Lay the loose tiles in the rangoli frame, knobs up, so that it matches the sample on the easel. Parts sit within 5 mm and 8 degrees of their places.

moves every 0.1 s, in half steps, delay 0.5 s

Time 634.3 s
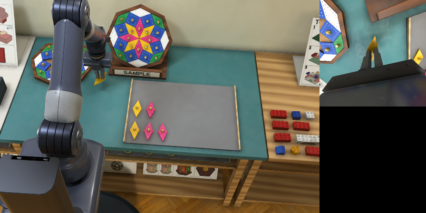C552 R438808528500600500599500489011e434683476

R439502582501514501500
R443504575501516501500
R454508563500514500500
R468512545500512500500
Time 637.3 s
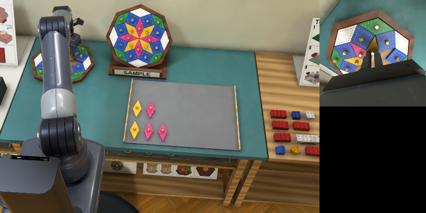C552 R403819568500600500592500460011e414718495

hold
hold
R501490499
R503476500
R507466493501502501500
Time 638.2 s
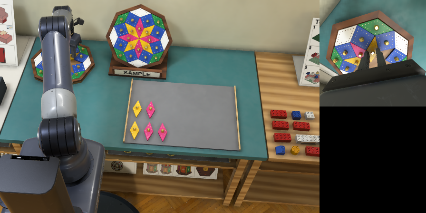C552 R403818568500600500592500460022e414718495

R560484417500510500500
R567492410500510500500
R570494413499510501500
R574496415499510501500
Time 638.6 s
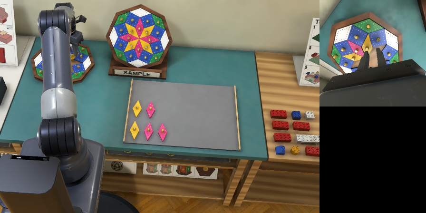C552 R408811563500600500590500457026e416709493

R574498421499510499500
R575500422499510499500
R579502424500510500500
R582500430500510500500
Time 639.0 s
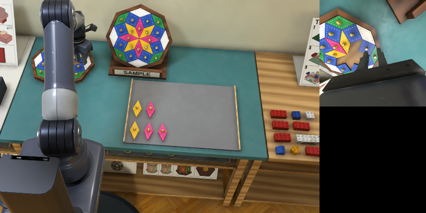C552 R419808548500600501587500451026e423693485

R585500433499510499500
R590498439499510499500
R594498443500510500500
R595498444500510500500
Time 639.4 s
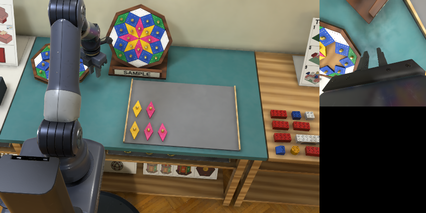C552 R437808529500600500583500444026e432684477

R594498443499510499500
R592498447499510499500
R594500449500510500500
R589506453500510500500
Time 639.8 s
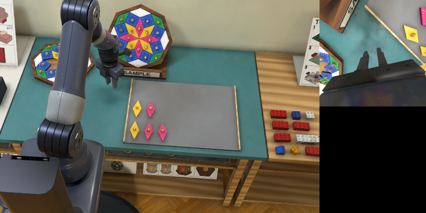C552 R457808515500600500578500437026e443679471

R579516456499510499500
R563522465499508499500
R544526474500506497500
R525520486500504497500
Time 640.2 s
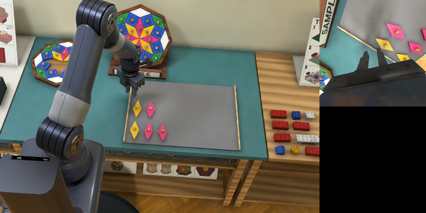C552 R475808504500600500574500432026e455677465

hold
R501500499
hold
hold
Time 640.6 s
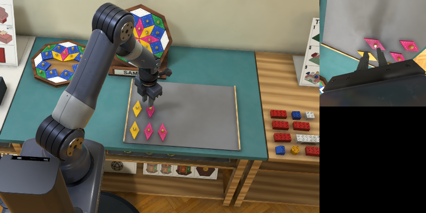C552 R493812495499600500568500427026e467680461

hold
hold
R497500500
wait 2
R499500499
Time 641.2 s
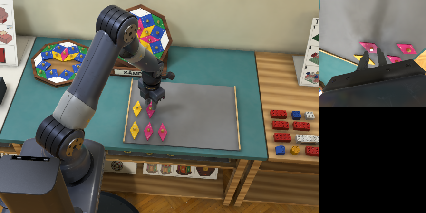C552 R495814493500600500567500426026e470682461

hold
R499502499
R500512500
R500522503
R500524503
R501520501
R500512500
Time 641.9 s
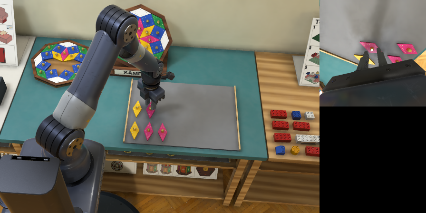C552 R495814494500600500567500426026e469682461

hold
hold
R500498497500500500474
hold
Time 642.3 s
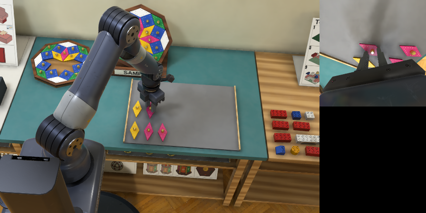C552 R495819494500600500567500426026e471685463

R500498500
hold
hold
hold
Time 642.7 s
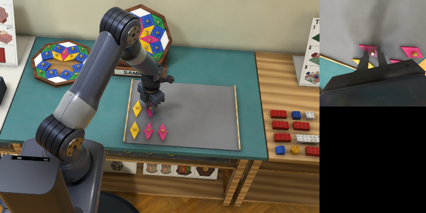C552 R495820494500600500567500426026e471686464

R499482499
R497468500
R488464505500494500500
R475466511500486500500
R455470522500476500500
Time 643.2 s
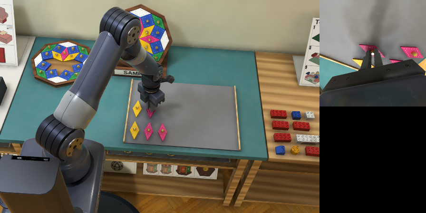C552 R495820494500600500567500426011e471686464

R437472535501468501500
R422480545501466501500
R412488549500466500500
R406496551500466500500
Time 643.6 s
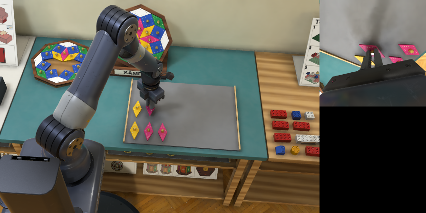C552 R495816494500600500568500426011e469682462

R405498553500466500500
R408500553500466503500
R409498554500466503500
R410498556501466501500
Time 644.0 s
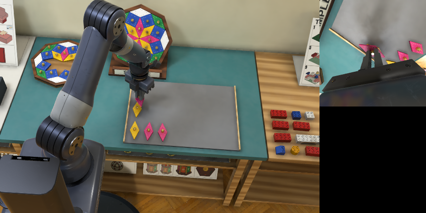C552 R484809501500600500581500441011e459678464

R409498554501466501500
R406500554500466500500
R405502553500466500500
R406502551501466501500
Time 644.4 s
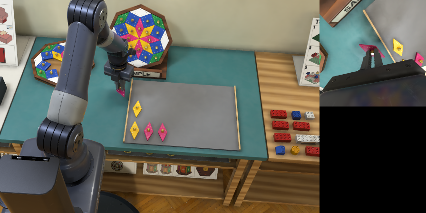C552 R463809512501600500593499464011e447679470

R411500550501466501500
R409498554501466501500
R410498556501466501500
R413500553501466501500
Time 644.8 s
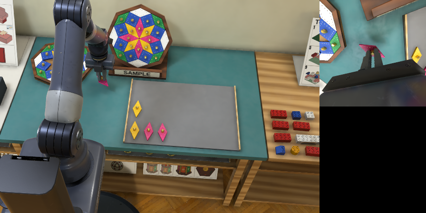C552 R443808524500600500599500489011e435682476

R415500552500466500500
R418498555500466500500
R419498556501466501500
R424504549501466501500
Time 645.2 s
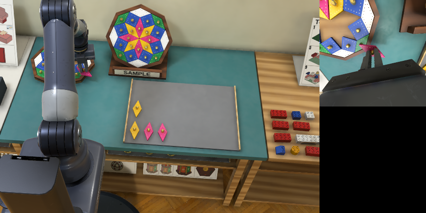C552 R420809538500600500598500518011e423688481

R434508540501468501500
R449512530501474501500
R464518519501480501500
R481522509
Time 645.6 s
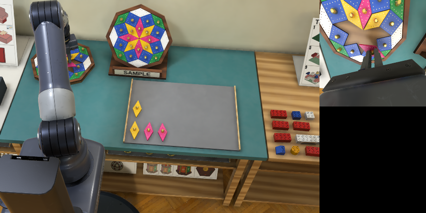C552 R403809548501600499592500540011e413697486

R493524504
R499514501500500500500
hold
hold
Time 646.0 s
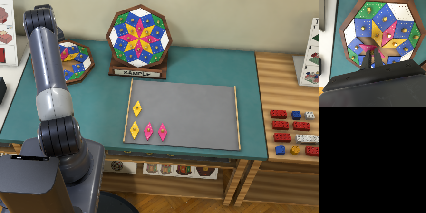C552 R386811559500600499578500563011e405708490

hold
hold
hold
R503498497
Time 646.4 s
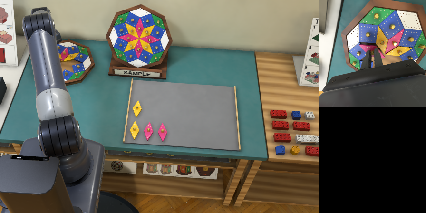C552 R383816561500600499575501567011e404713491

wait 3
R501502499500502500500
R503508500499504499500
R503512500
R501512499
R499512499500496500500
R499510499500494500500
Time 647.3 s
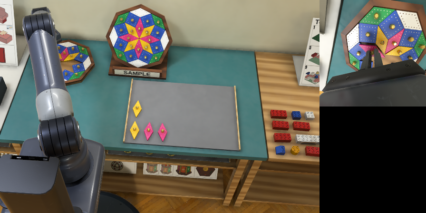C552 R383816561500600499575500566011e404713491

R499504499
hold
hold
R501498499
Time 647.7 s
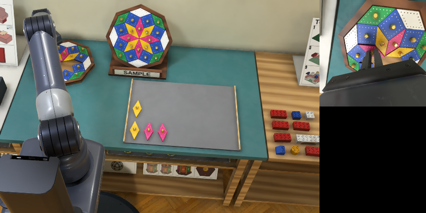C552 R384819561501600499576500565011e403715492

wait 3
R501498499500500500514
R501498499500500500511
hold
hold
R500492497
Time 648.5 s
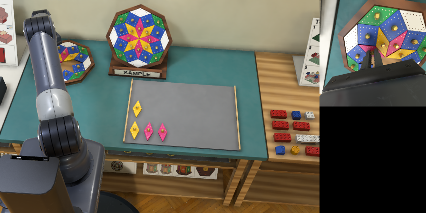C552 R383820561501600499574500567011e403717492

R499478499
R502466496501502501500
R513466488501508501500
R530468476500514500504
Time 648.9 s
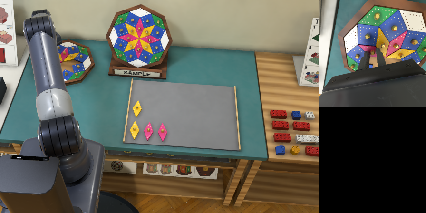C552 R383820561501600498574500567022e403717492

R549470462500522500500
R564474451500526500500
R577482439500528500500
R587492433500528500500
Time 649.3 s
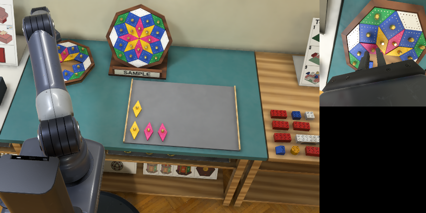C552 R383815561500600499575500566022e403714491

R590496430500528500500
R587498433500528500500
R587498433499528499500
R587498433499528499500
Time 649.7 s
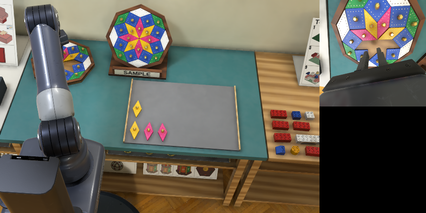C552 R393810554500600499584500555026e409701487

R586498434500528500500
R589498431500528500500
R587498433500528500500
R586498431499528499500
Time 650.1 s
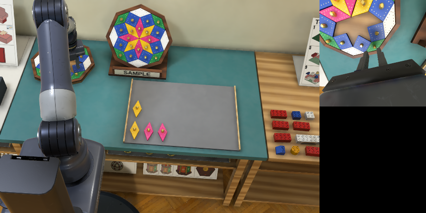C552 R414809537500600499594500533026e419689481

R586496428499528499500
R583496431500528500500
R585500433500528500500
R587502433499528499500
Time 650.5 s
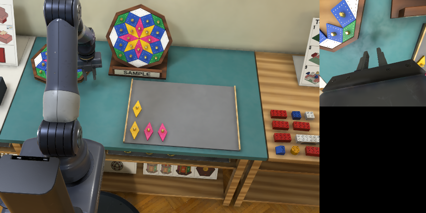C552 R431809525500600499599500515026e430681476

R589500434499528499500
R589498434501528499500
R589496434501528499500
R587496433499528499500
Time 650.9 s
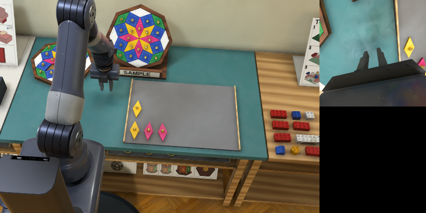C552 R452808508499600499600501491026e441676469

R587498436499528499500
R587502436499528499500
R587504433499528499500
R582508435499528499500
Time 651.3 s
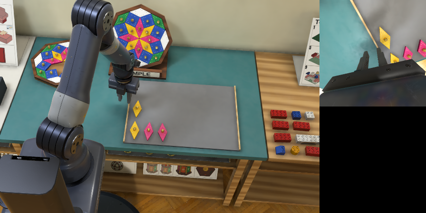C552 R469809496499600500596501472026e453674462

R574514442500528500500
R561520454500526500500
R544524466499520499500
R525520477500512497500
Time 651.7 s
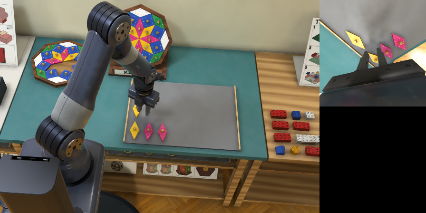C552 R490809480499600500586501450026e465673453

R510512491500506497500
hold
hold
R499498499
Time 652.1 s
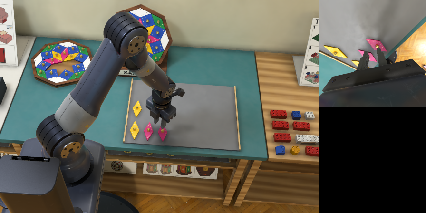C552 R504811469499600500576501435026e476676447

hold
hold
R499500501
hold
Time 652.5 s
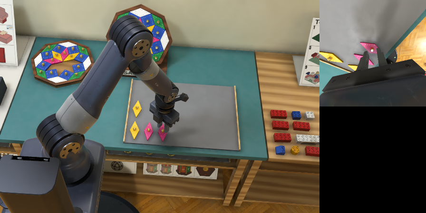C552 R508815466500600500572500430026e480678446

R497500500
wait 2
R500510500
R500522500
R500526500
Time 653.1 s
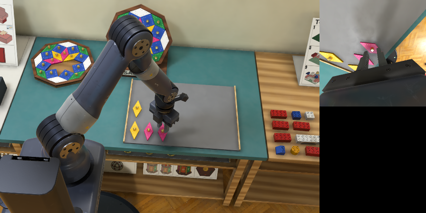C552 R507814466500600500572500430026e480678446

R500520500
hold
R497502500
R497500500500500500474
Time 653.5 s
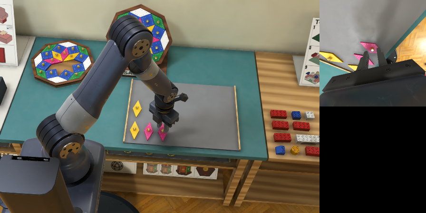C552 R507815466500600500572500430026e480679446

hold
hold
hold
hold
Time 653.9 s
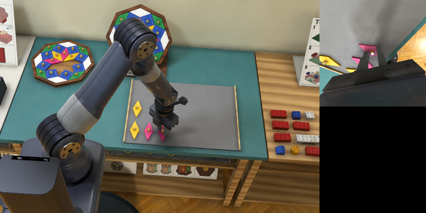C552 R507820466500600500572500430026e482682448

hold
R500484500
R499468501
R490464507500494500500
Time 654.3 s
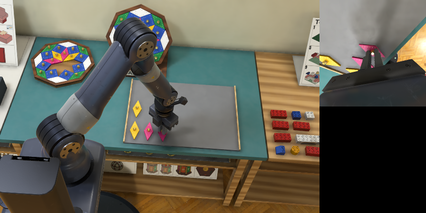C552 R507820466500600500572500430012e482682448

R475466517500486500500
R460468533500476500500
R446472548500470500500
R430480560500468500500
R418488570501466501500
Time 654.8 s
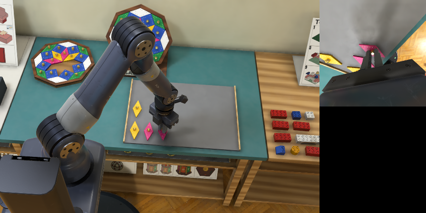C552 R507817466500600500572500430011e481680447

R417496572501468501500
R415498573501468501500
R417500572500468500500
R414500574500466500500
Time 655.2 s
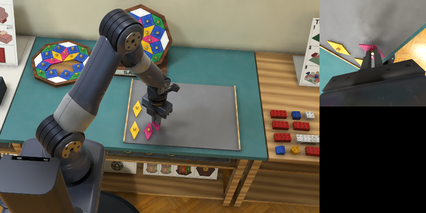C552 R501811472500600500580500441011e472675449

R414498574501468501500
R415498576500468503500
R415500576500466503500
R416502575501468501500
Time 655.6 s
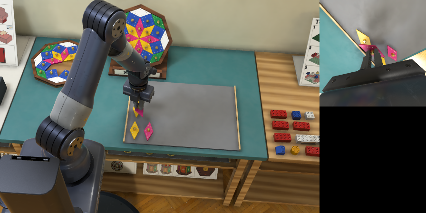C552 R481808489500600500594500465011e460674458

R415502573501468501500
R418500573501468501500
R418500573501466501500
R419500575500466500500
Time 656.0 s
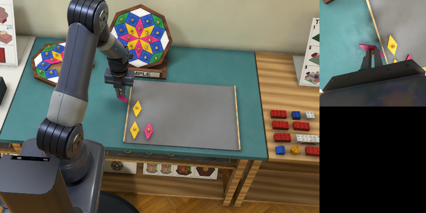C552 R462808505500600499599500490011e448676466

R419502578500468500500
R422500578501468501500
R423498579501468501500
R423498579501468501500
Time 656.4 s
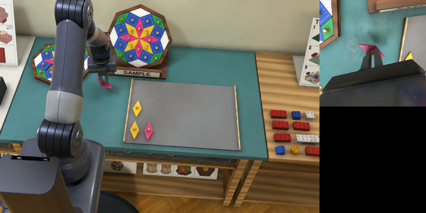C552 R446809520500600499599500511011e437680474

R432504571501468501500
R444508561503468500500
R459514544503474500500
R473518530501482501500
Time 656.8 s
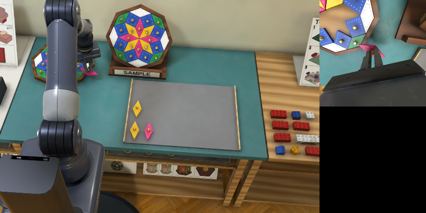C552 R426809539500600499592500539011e427688481

R486522515
R494522505500498500500
R499514501
hold
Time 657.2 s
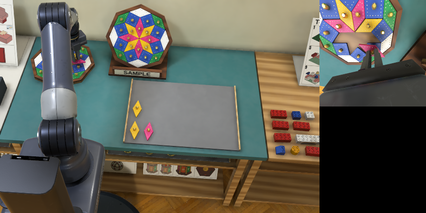C552 R412810553500600499582500558011e418700488

hold
hold
hold
hold
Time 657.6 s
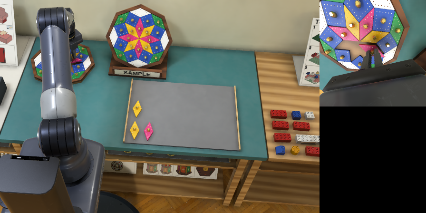C552 R406815559500600499575500567011e416707491

R503498497
hold
R503498497
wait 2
R499502499500498500500
R499508499500496500500
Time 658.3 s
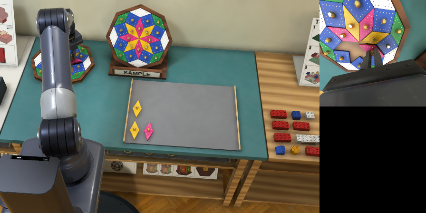C552 R406816559500600500575500567011e416707492

R499510499
R501510499
R503510500501502501500
R504510499501504501500
R504506499500504500500
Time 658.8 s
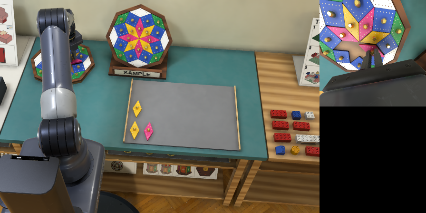C552 R406816559500600499574500567011e416707492

R501500499
hold
hold
R501498499500500500514
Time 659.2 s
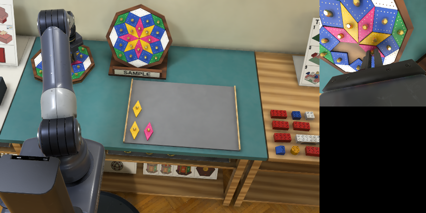C552 R406819560500600500574500567011e416709492

R501498499500500500511
hold
hold
R500490497
R501476499
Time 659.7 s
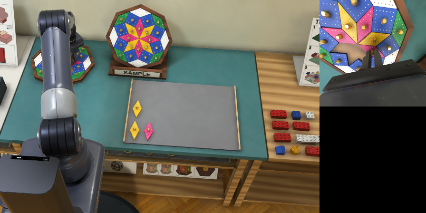C552 R407819560500600500575500566011e416710493

R505466493
R514466482500502500500
R526468469500506500504
R540470451500508500500
